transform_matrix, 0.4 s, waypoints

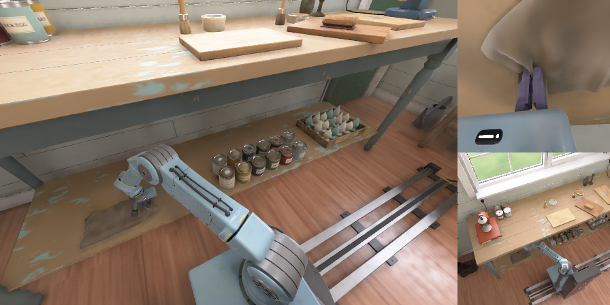R 590 348 220, 0 0 -100, 0 100 0, 3. Base. Camera 14 149 1015, 64 -31 -70, -43 -90 0
matrix: -1.000 0.002 -0.003 0.590 0.002 1.000 -0.004 0.348 0.003 -0.004 -1.000 0.220; gripper: 0.003
base: 0.000 0.000 0.000

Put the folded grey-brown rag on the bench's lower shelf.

gripper: 0.017
